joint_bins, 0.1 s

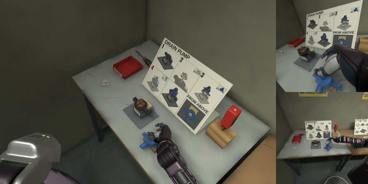R joints 44 45 -61 124 25 -52 105, 487 -11 111, 14 76 -64, 98 -18 0, 26, tips 13 13 105, 13 65 105, 5 37 62, -8 34 56, -18 33 50. Torso joints 680. Base. Camera 82 -195 891, 54 35 -77, 55 -84 0

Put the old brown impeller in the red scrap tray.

141 121 120 111 150 140 107 67 128 130 128 128 127 128 128 128 128 128 128 128 128 128 128 128 128 128 128
